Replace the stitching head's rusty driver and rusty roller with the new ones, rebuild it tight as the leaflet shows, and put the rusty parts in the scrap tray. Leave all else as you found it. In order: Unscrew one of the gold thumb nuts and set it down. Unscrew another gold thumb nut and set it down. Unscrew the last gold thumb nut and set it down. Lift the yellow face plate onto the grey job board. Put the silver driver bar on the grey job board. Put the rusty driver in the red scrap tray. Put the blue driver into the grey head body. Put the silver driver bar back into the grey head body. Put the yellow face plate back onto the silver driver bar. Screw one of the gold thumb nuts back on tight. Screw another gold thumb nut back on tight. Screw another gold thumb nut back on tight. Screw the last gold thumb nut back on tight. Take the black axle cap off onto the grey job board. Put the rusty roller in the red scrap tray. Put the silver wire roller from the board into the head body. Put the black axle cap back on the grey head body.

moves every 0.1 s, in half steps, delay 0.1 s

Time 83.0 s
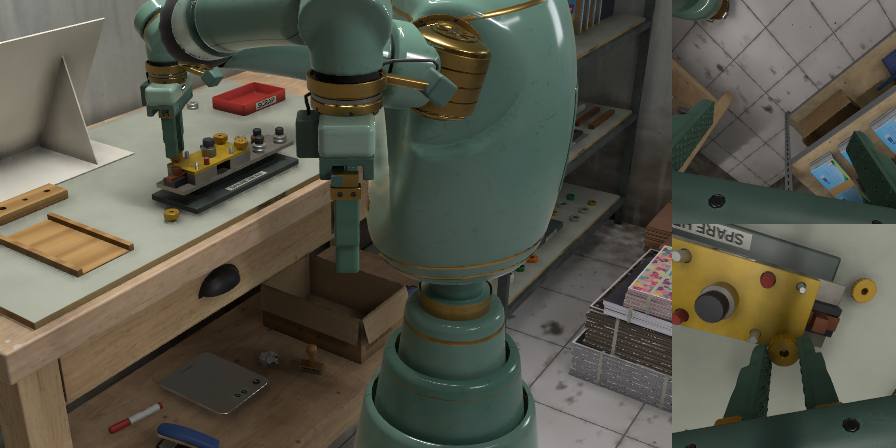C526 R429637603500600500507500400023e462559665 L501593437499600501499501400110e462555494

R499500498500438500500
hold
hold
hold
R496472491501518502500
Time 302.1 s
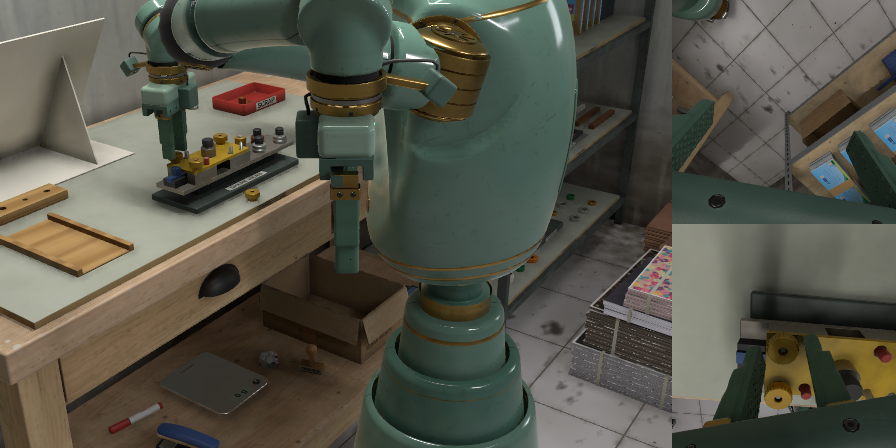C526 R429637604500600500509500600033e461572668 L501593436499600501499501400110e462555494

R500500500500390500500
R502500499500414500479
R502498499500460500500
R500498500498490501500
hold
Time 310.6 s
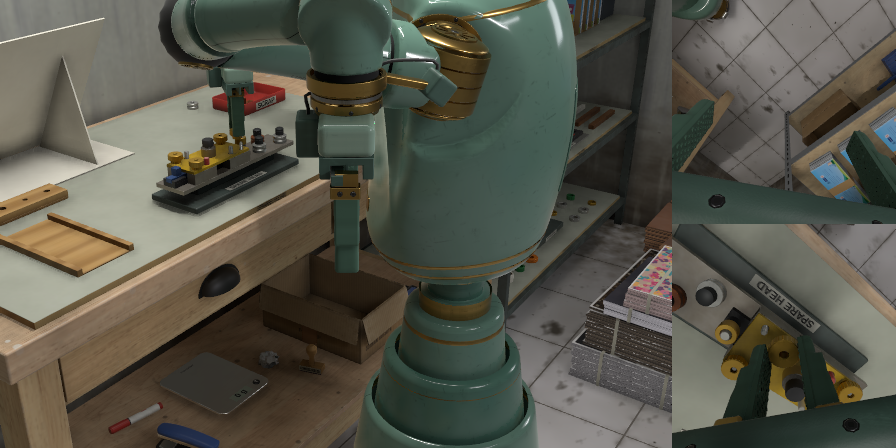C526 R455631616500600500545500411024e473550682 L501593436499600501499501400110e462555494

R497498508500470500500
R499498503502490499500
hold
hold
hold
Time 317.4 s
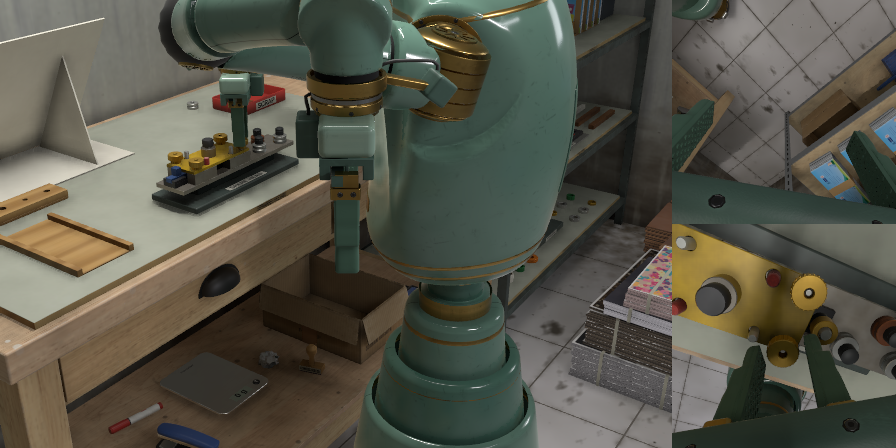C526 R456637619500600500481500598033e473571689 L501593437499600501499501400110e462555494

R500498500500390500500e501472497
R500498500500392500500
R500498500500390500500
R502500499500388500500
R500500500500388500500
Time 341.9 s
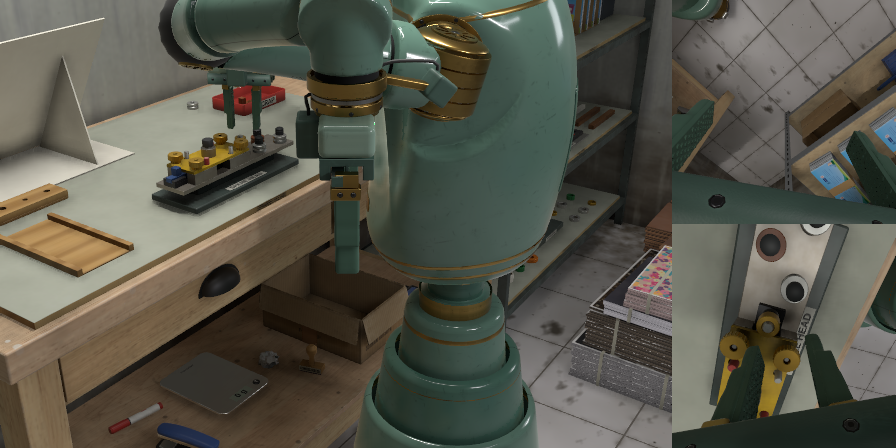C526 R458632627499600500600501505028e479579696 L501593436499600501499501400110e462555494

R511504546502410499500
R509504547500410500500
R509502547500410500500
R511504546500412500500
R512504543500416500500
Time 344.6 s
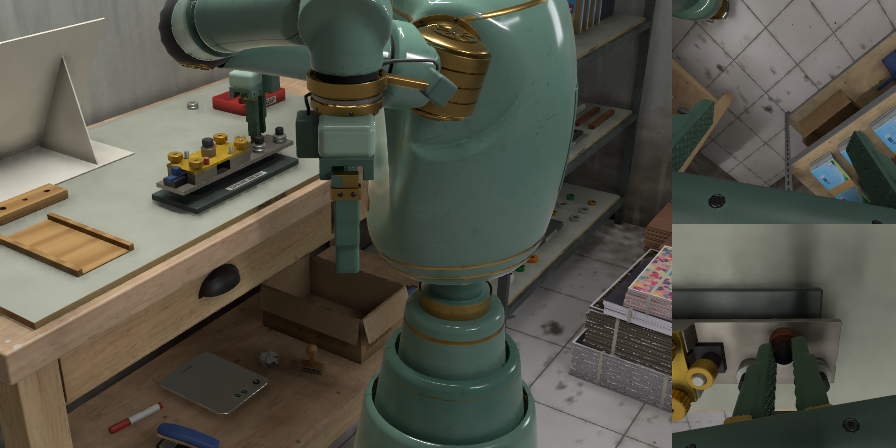C526 R461639643500600500539500592015e493576707 L501593437499600501499501400110e462555494

R466458523498502501500
R435504540499504498500
R431550542500506500500
R447582532501506502500
R467590520501504502500
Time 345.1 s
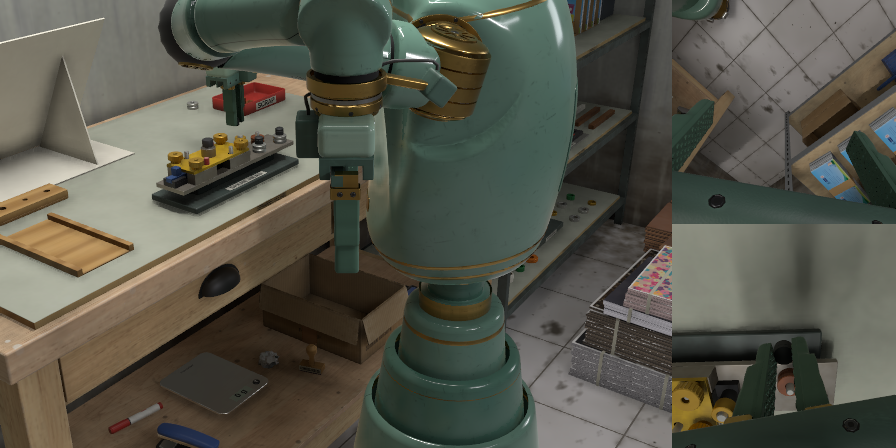C526 R448644651501600500542500591015e493577707 L501593437499600501499501400110e462555494

R483582510501504502500
R494556505
R498528501
hold
R502502499
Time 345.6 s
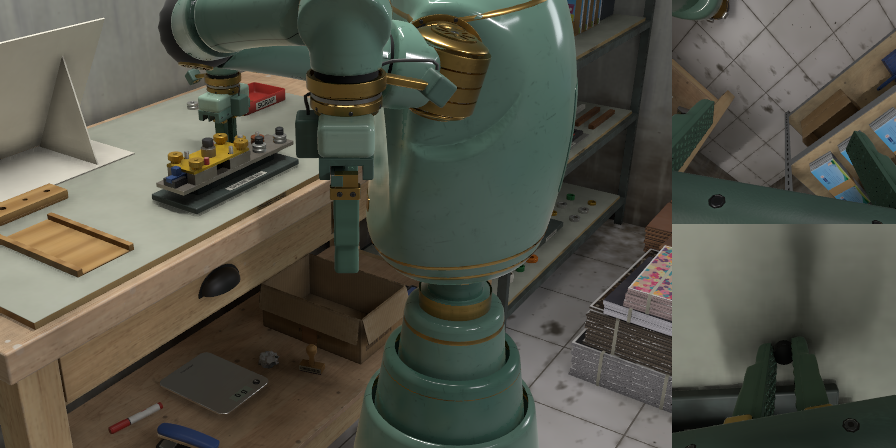C526 R445656653500600500544500590015e491583706 L501593437499600501499501400110e462555494

hold
hold
R502502499500500500514
R502502499500500500512
hold
hold
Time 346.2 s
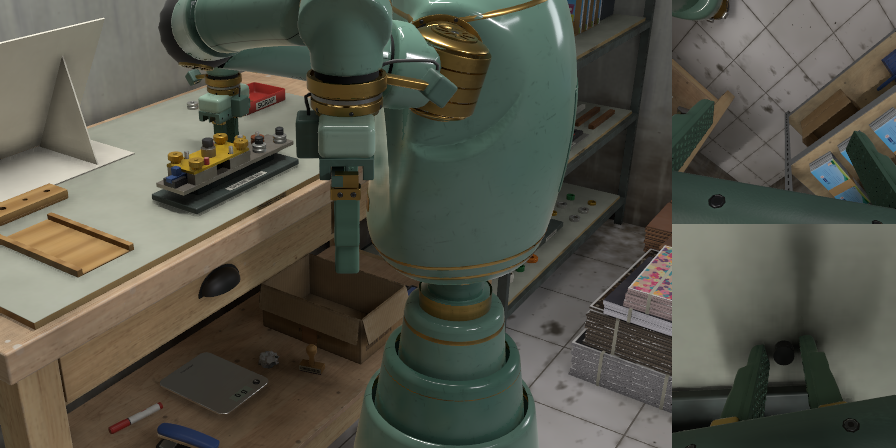C526 R445657653500600501544500590027e491583706 L501593437499600501499501400110e462555494

R504476498
R509436496500502500500e509468509
R520410491498508501500e514458511
R533410482499514498500
R551426471499518498510
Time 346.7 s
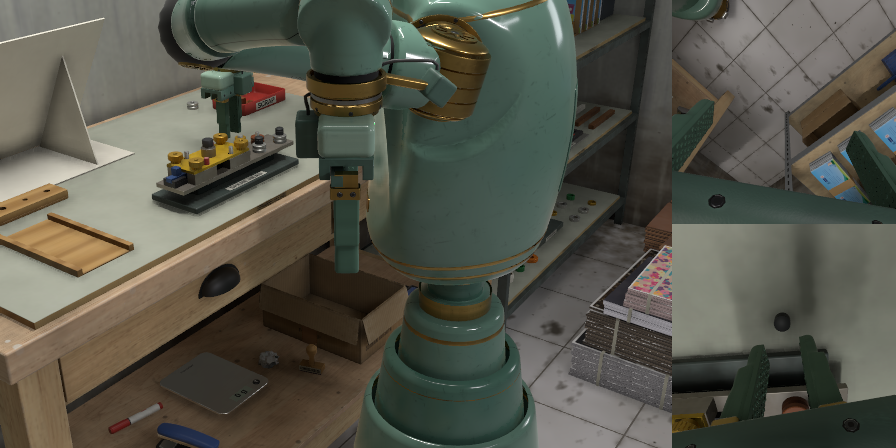C526 R449640650499600500549500587027e494576708 L501593437499600501499501400110e462555494

R568452461499520498500
R562474464502516499500
R538490477502508499500
R515498490499504498500
hold
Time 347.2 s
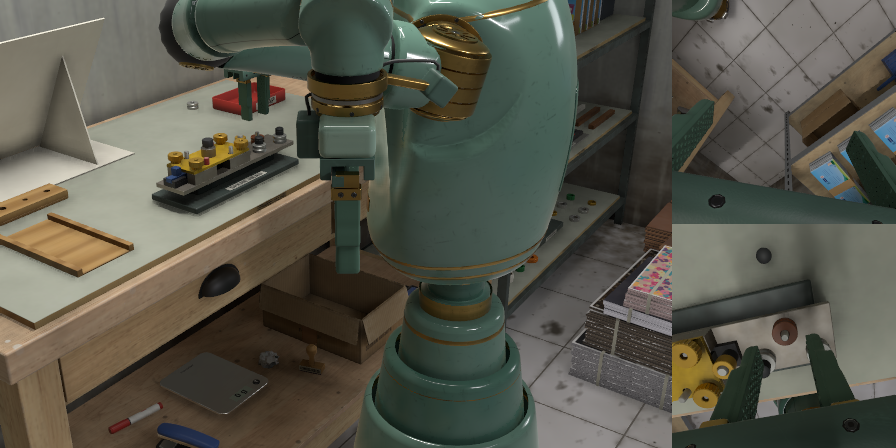C526 R461633643499600500559500581037e494574708 L501593436499600501499501400110e462555494

hold
hold
R502522499
R500544500
R500552500
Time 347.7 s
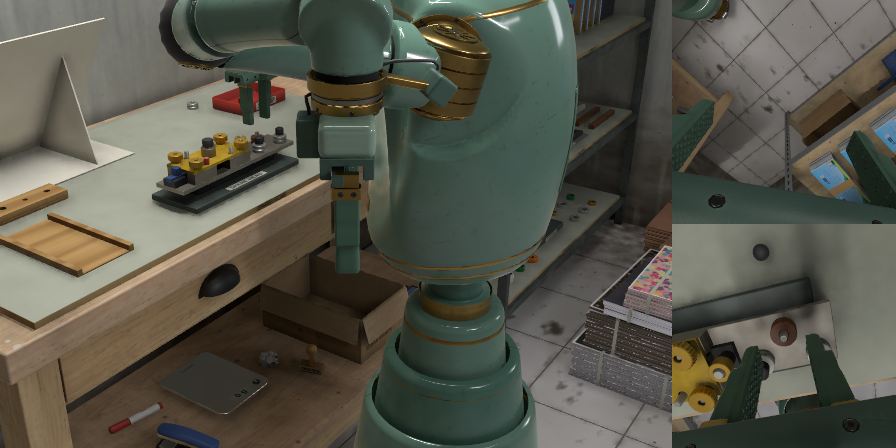C526 R461638643500600500559500581037e494576708 L501593436499600501499501400110e462555494

R500548500
R500532500
R500512500
hold
hold
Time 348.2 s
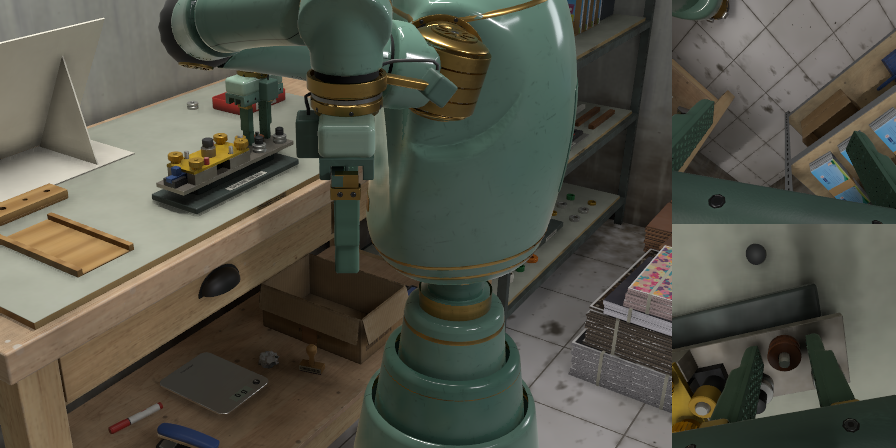C526 R461645643500600500559500581037e493580707 L501593437499600501499501400110e462555494

R502500499501500502482
hold
hold
R501498502
hold
R500498500500500500492
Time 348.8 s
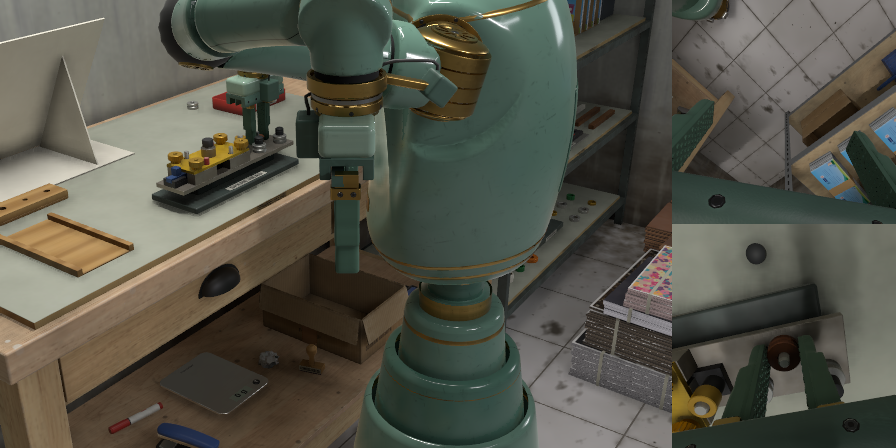C526 R461645643500600500559500581025e494580707 L501593437499600501499501400110e462555494

hold
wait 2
R502468499
R502440504
R501440526
R498458552
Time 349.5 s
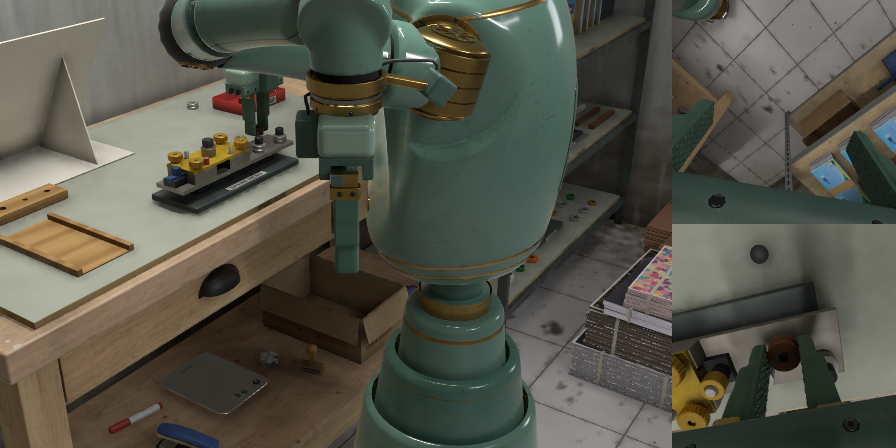C526 R461637644499600500559501581025e496576709 L501593436499600501499501400110e462555494

R497482577499500498500
R495500596
R494510605
R493512607
R493512605
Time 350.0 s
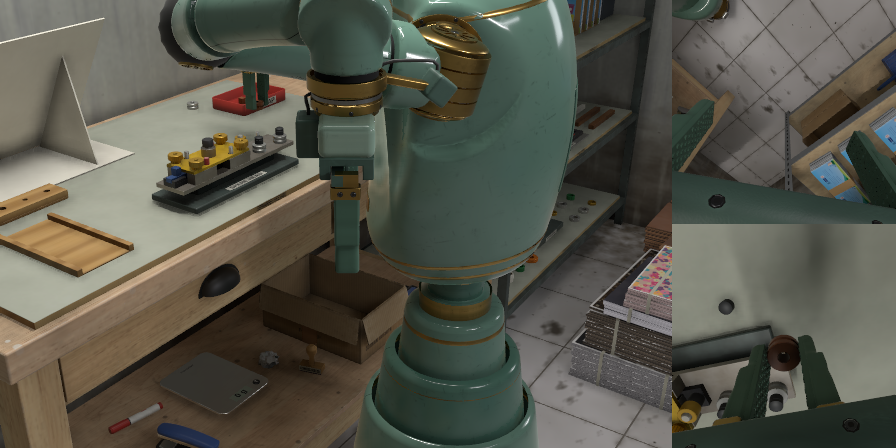C526 R459635668500600499559501581025e515576717 L501593437499600501499501400110e462555494

R494510605
R494510605
R493510607
R493512605
R493512605
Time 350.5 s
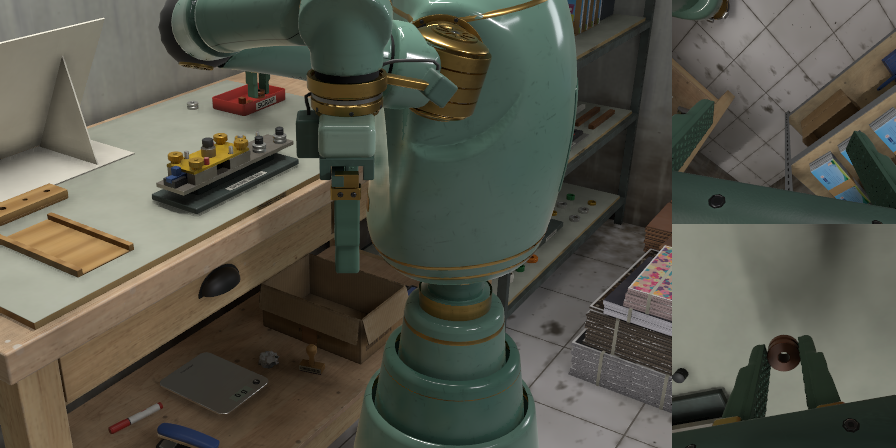C526 R458638696500600499559500581025e527577718 L501593437499600501499501400110e462555494

R493510605501500502500
R493510605
R493510605
R491510606
R491512606
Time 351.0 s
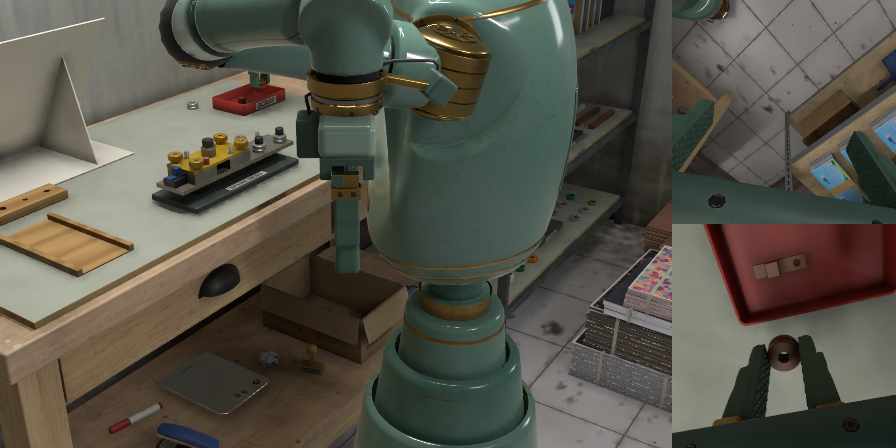C526 R456641725500600499559501581025e527577718 L501593437499600501499501400110e462555494

R492510599
R496506562
hold
R498498501
hold
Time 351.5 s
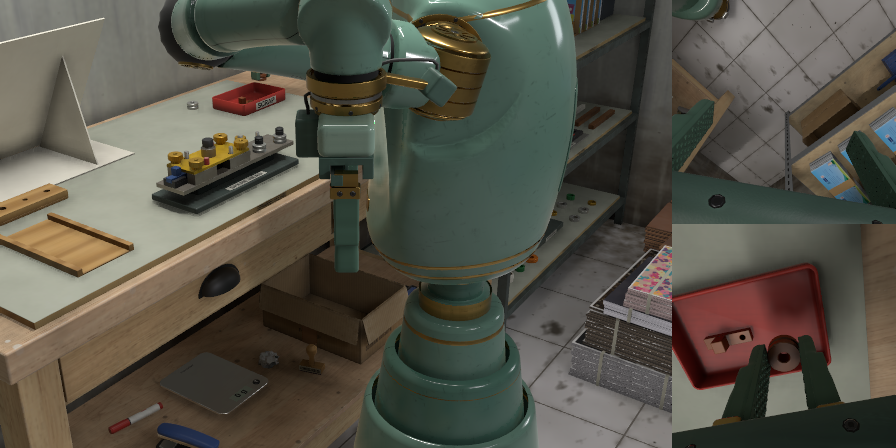C526 R455643741500600500559500581025e523578718 L501593437499600501499501400110e462555494

hold
hold
hold
R499500498
hold
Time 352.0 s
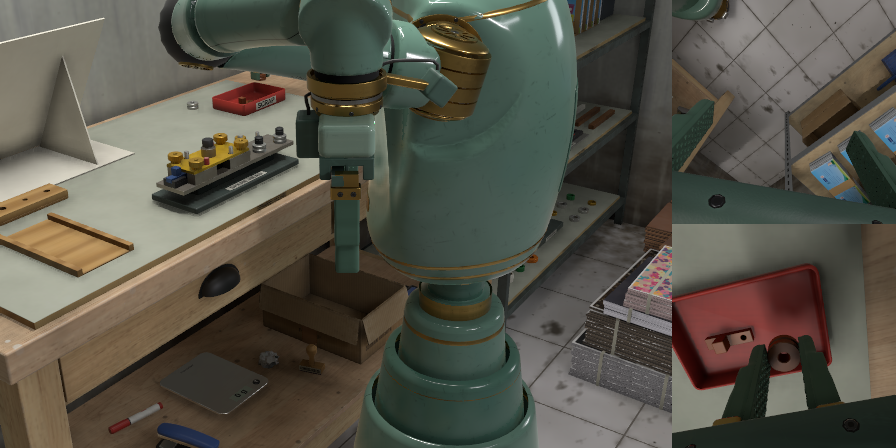C526 R455643741500600500559500581025e523578718 L501593437499600501499501400110e462555494

hold
R500498500
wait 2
R501518502
R502538504
R501546502
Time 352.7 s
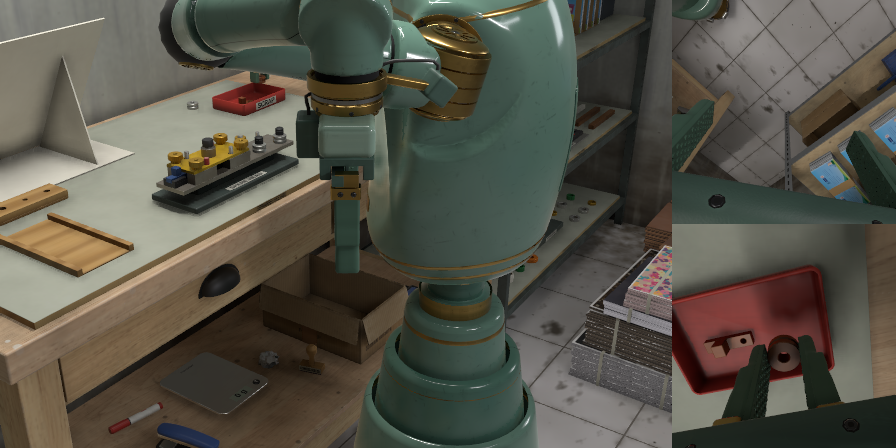C526 R454647741500600500559500581025e521579718 L501593437499600501499501400110e462555494

R500544500
R500534500
R500522500
R502510499
hold
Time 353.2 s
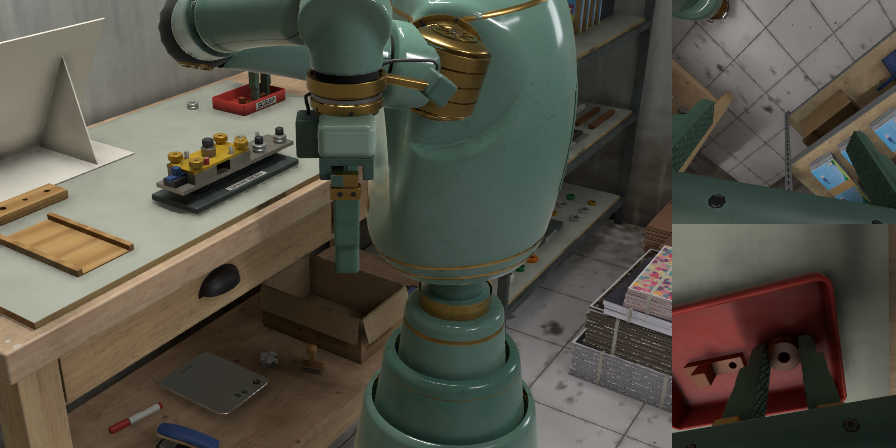C526 R454655741500600500559500581025e520580717 L501593436499600501499501400110e462555494

hold
hold
R503502501500500500515
R503502501500500500512
R500500500
hold
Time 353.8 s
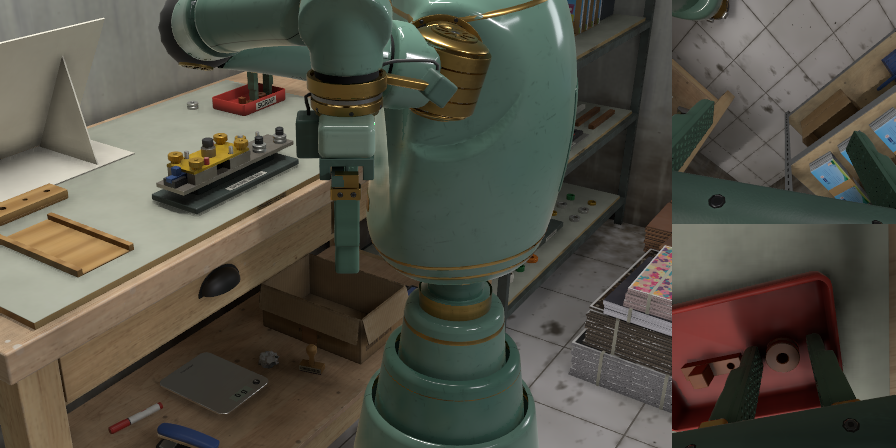C526 R455656742500600500558500581037e520580717 L501593437499600501499501400110e462555494

R494478496500502500500
R483440493500508500500
R457434485500518500500
R425466474500530500500
R402492467499538498500
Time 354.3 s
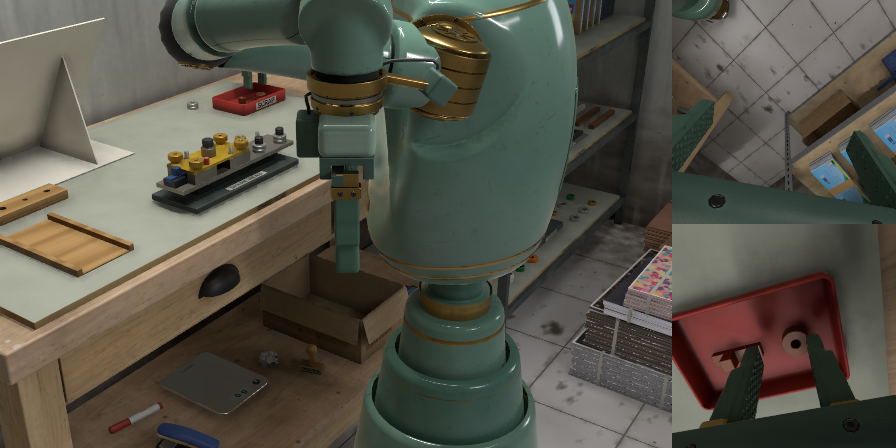C526 R448646739500600500566500575037e513579716 L502593437499600501499501400110e462555494

R394502464499540498500
R395506466500540500500
R398514467501540502500
R420516472501534502500
R456512483500518500500
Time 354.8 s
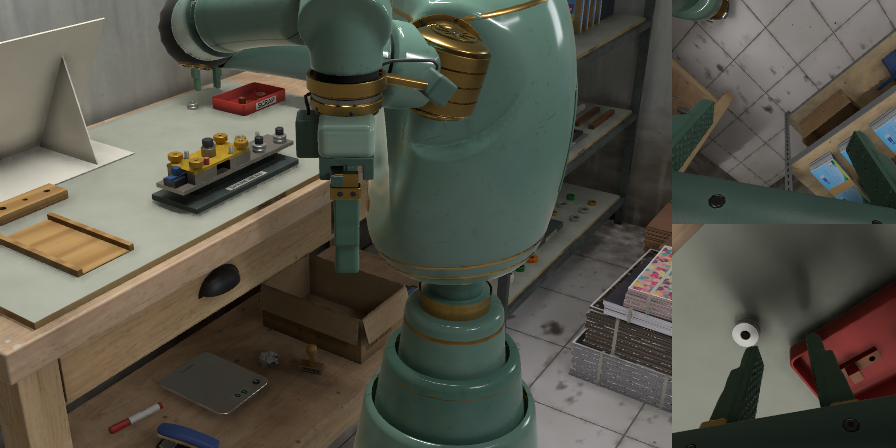C526 R420648730500600499589500546037e485583701 L501593437499600501499501400110e462555494

R484506494
R498500501501502502500
hold
R500500500
hold
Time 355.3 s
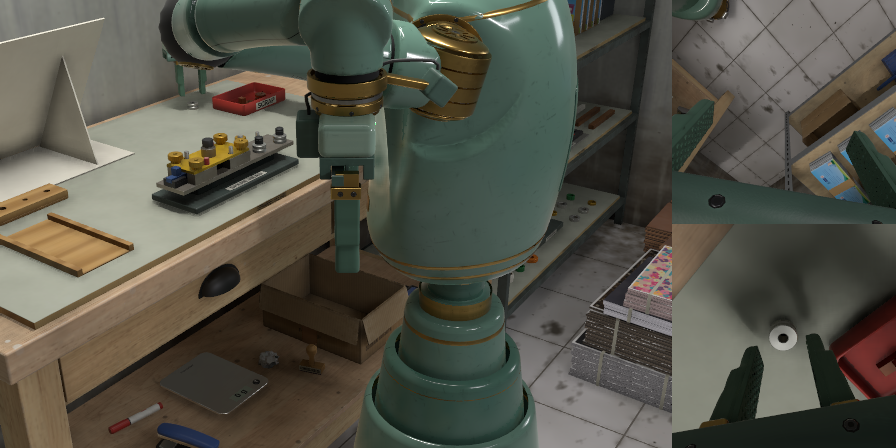C526 R417649729500600500591500541037e482584698 L501593437499600501499501400110e462555494

R498508501
R499522503
R499534503
R499538503
R500530500
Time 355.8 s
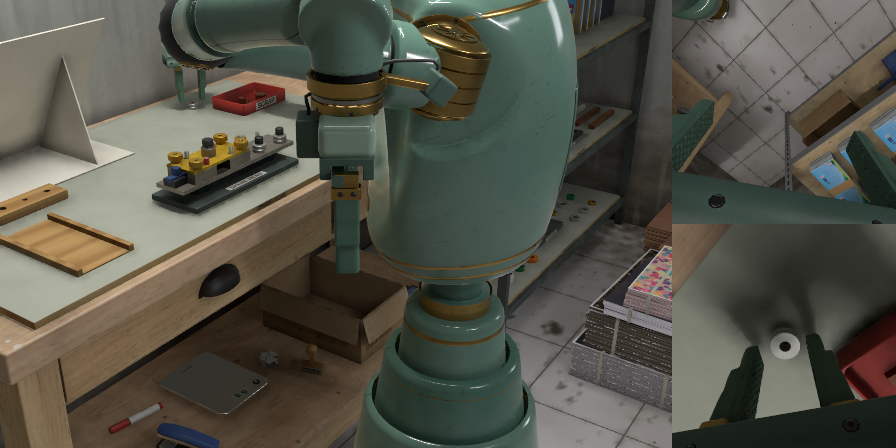C526 R416654729500600499591500541037e479588695 L501593437499600501499501400110e462555494

R500516500
hold
R501504502500500500482
hold
R500504500
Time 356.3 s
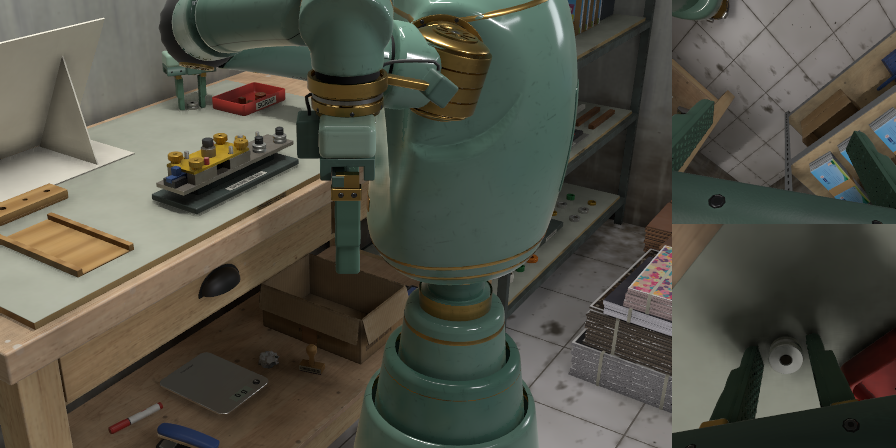C526 R416657729500600500591500541025e478589693 L502593436499600501499501400110e462555494

hold
hold
R500504500500500500492
hold
hold
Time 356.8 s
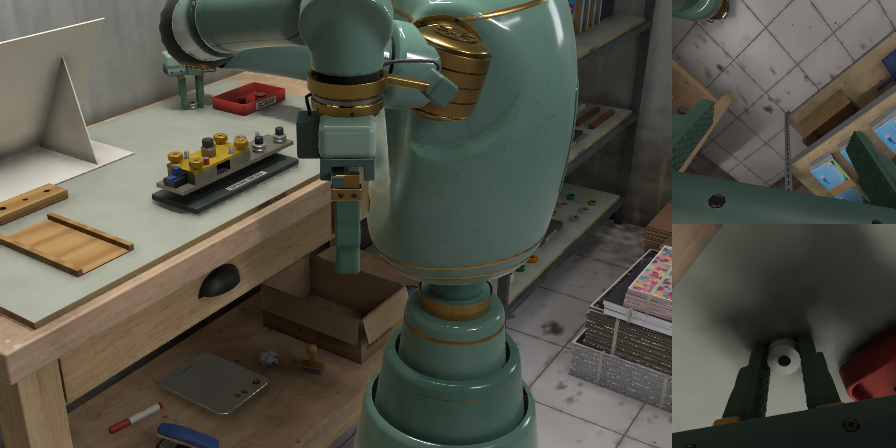C526 R416657729500600500591500541025e478589693 L502593436499600501499501400110e462555494

R504474489498498501500
R511450477498496501500
R528452456500492500500
R542468431500488500500
R548478415500484500500
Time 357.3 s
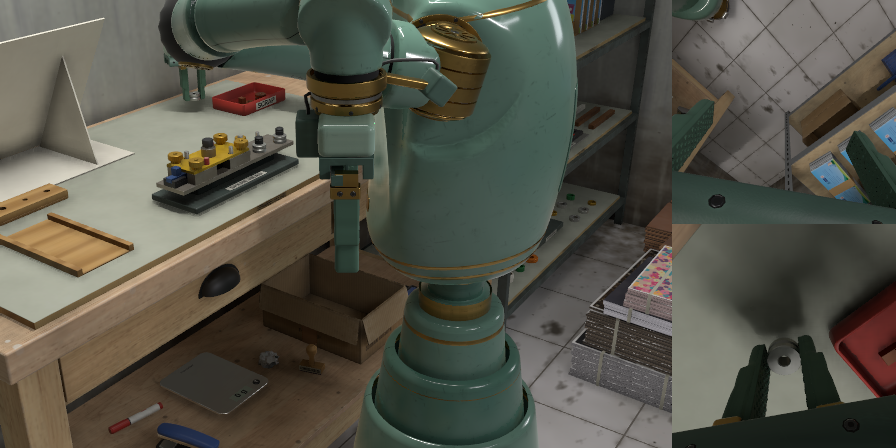C526 R421649720499600501589500546025e492583706 L502593437499600501499501400110e462555494

R551480407497484499500
R552480404497484499500
R554480404499484498500e535484519
R556480403499482498500
R555480401499482498500
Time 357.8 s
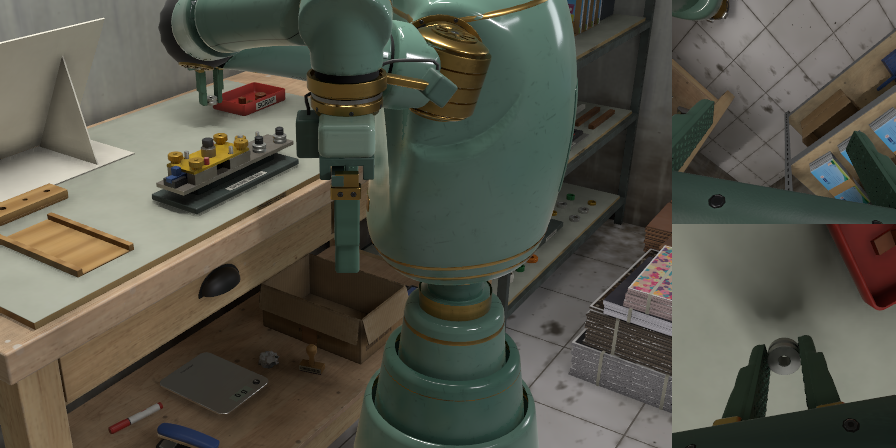C526 R434644695499600501581500559025e504579713 L501593437499600501499501400110e462555494

R553480402499484498500
R554482404499484498500
R552482404499484498500
R552480404499482498500
R553480402499482498500
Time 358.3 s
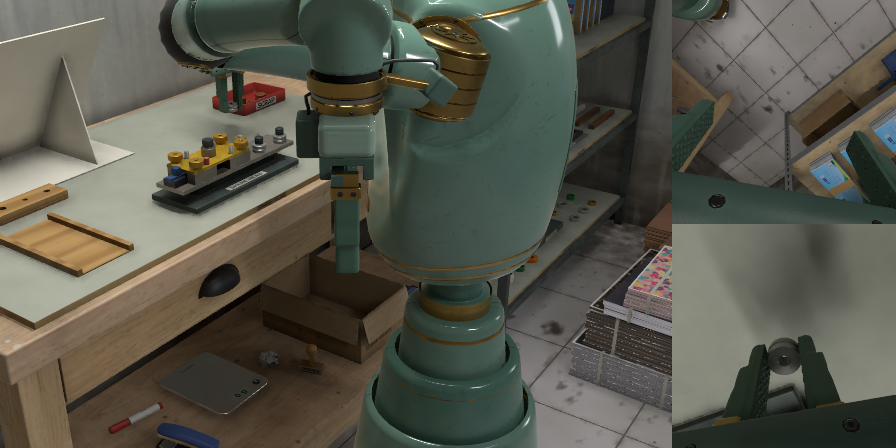C526 R448639669499600501570500571025e505579713 L501593437499600501499501400110e462555494

R554482404499484498500
R553482402499484498500
R552480404500482500500e454492478
R541484427500486500500
R525492459
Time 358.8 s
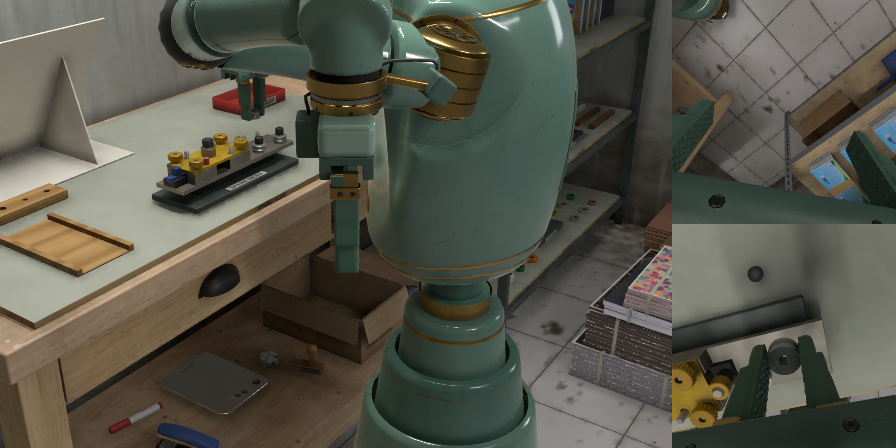C526 R461634644499600501559500580025e495578708 L501593436499600501499501400110e462555494

R510498484
R503498496
hold
R500498500500498500500
hold
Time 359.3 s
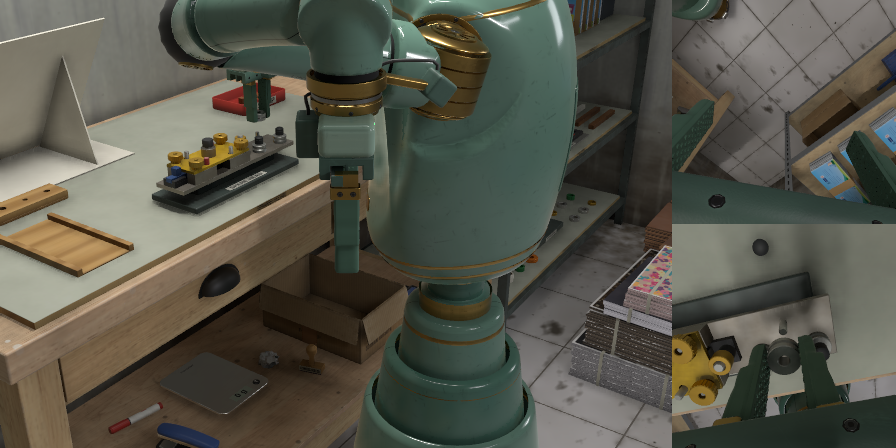C526 R462634642500600500559500581025e494578708 L501593436499600501499501400110e462555494

hold
R499514503
R494536505
R492538506
R497524504
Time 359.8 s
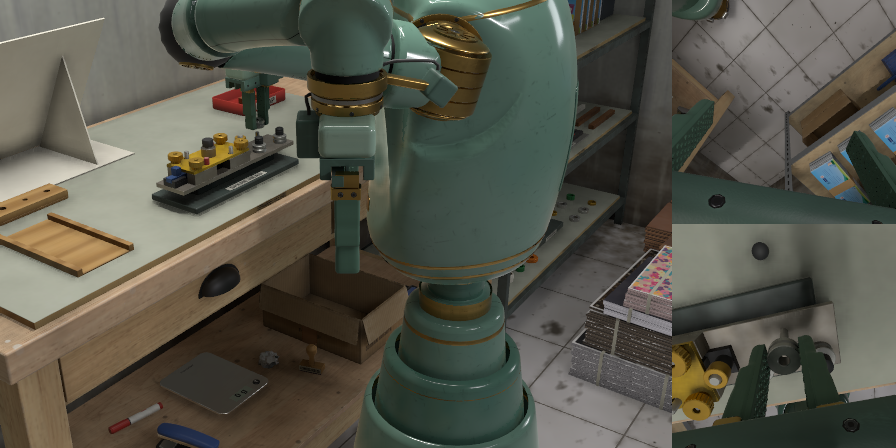C526 R461640643500600500558500581025e494580708 L501593437499600501499501400110e462555494

R501516502
R500520500
R500524500
R500526500
R500518500
